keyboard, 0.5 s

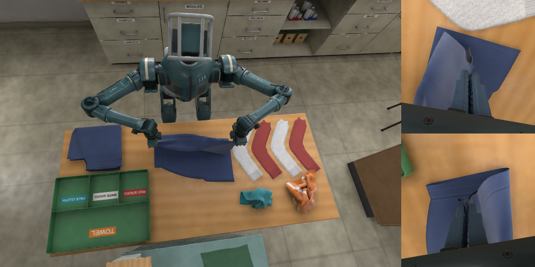R -162 1168 423, 0 100 0, -12 0 99, 4. L 272 1084 415, 0 100 0, 12 0 -99, 3. Base. Camera 1323, 7 92 38, 100 -8 0

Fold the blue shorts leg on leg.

R> a3 r11 w18 x4 L> a2 r21 w29 z3
